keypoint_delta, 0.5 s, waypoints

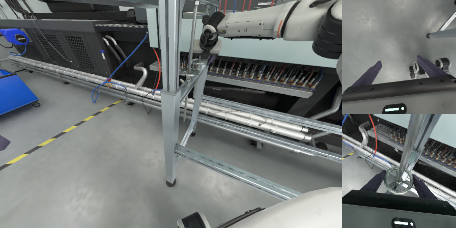R 157 199 683, 3 67 74, 100 -1 -4, 95. L -443 212 126, 0 100 0, 94 0 33, 128. Camera 1001, 0 65 76, 100 0 0

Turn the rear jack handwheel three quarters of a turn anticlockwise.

R530500506445499446411501531 L500501500
